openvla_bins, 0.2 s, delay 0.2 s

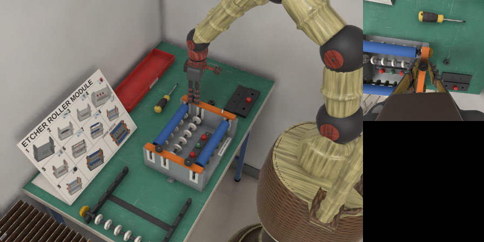R 55 -99 1518, -1 64 77, 33 -72 61, 27. Base. Camera 1232, 0 -65 -76

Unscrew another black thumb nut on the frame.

128 128 128 128 77 68 35 128 128 128
